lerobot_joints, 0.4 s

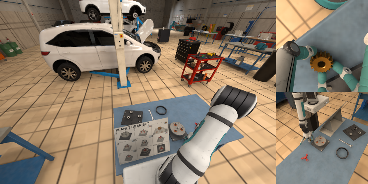R joints 61 39 124 0 17 -61, 259 -359 16, 0 0 -100, 100 1 0, 43, tips 0 -29 146, 113 -36 129, 17 23 147, -17 25 146, -113 -37 129. Torso joints 805. Base. Camera 24 165 883, 76 -18 -63, -23 -97 0
{"j1.pos": 61.0, "j2.pos": 39.0, "j3.pos": 123.7, "j4.pos": 0.0, "j5.pos": 17.4, "j6.pos": -61.3, "grip.pos": 27, "thumb_x.pos": 0.0, "thumb_y.pos": -28.9, "thumb_z.pos": 146.4, "index_x.pos": 112.9, "index_y.pos": -36.4, "index_z.pos": 129.2, "middle_x.pos": 16.6, "middle_y.pos": 23.5, "middle_z.pos": 146.9, "ring_x.pos": -17.5, "ring_y.pos": 24.6, "ring_z.pos": 146.4, "little_x.pos": -113.0, "little_y.pos": -37.0, "little_z.pos": 128.8, "t1.pos": 805.0, "forward.pos": 0.0, "left.pos": 0.0, "turn_left.pos": 0.0}

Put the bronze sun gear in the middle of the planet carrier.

{"j1.pos": 61.0, "j2.pos": 39.0, "j3.pos": 123.7, "j4.pos": 0.0, "j5.pos": 17.4, "j6.pos": -61.3, "grip.pos": 16, "thumb_x.pos": 0.0, "thumb_y.pos": -21.3, "thumb_z.pos": 142.9, "index_x.pos": 109.4, "index_y.pos": -35.9, "index_z.pos": 131.7, "middle_x.pos": 12.2, "middle_y.pos": 16.3, "middle_z.pos": 143.5, "ring_x.pos": -13.7, "ring_y.pos": 18.8, "ring_z.pos": 143.8, "little_x.pos": -108.5, "little_y.pos": -35.5, "little_z.pos": 132.8, "t1.pos": 805.0, "forward.pos": -0.1, "left.pos": 0.0, "turn_left.pos": 0.0}
